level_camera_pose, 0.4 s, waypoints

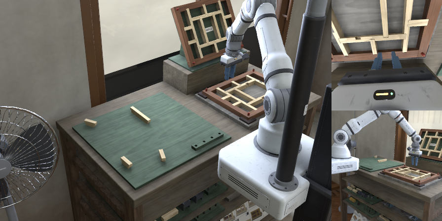R 329 901 1710, -1 100 2, -77 1 -64, 26. Camera 996, 1 54 84, 100 -1 0
R582725678499600502423501436026

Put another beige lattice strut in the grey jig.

R548723660495600506430500429026
